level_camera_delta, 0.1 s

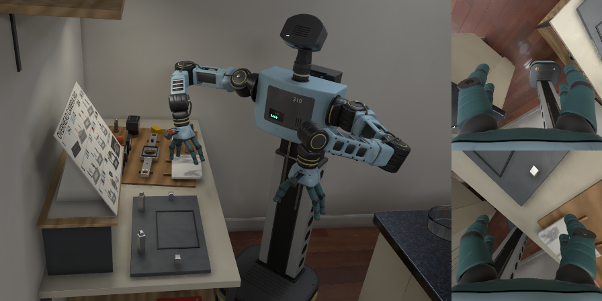R -80 809 1473, 19 97 -15, -76 25 61, 112, tips 19 -66 131, 19 66 131, -19 66 131, -19 -66 131. L 277 694 1037, 0 100 0, -82 0 58, 112, tips 19 66 131, 19 -66 131, -19 -66 131, -19 66 131. Base. Camera 978, 4 46 89, 100 -9 0

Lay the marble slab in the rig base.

R500500500t500500500i500500500m500500500r500500500 L501500500500500500500 B509507439
